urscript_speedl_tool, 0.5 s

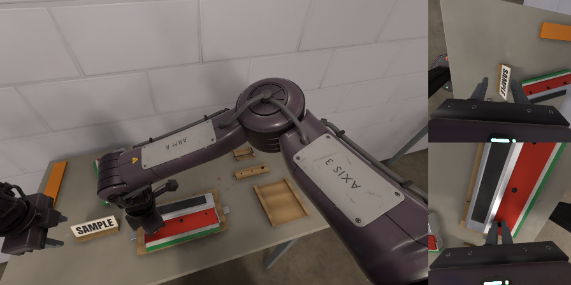R -177 575 212, 0 100 0, 67 0 -75, 8. L -395 503 172, -4 99 15, -28 -16 95, 50. Base. Camera 627, 0 72 70, 100 0 0

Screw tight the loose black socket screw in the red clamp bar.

speedl(in_tool([0.000, 0.000, 0.000, 0.00, 0.01, 2.06]), a=5) # right
rq_move(255) # right
speedl(in_tool([0.000, 0.000, 0.000, 0.00, 0.00, 0.00]), a=5) # left
rq_move(139) # left
set_base([0.000, 0.000, 0.000])
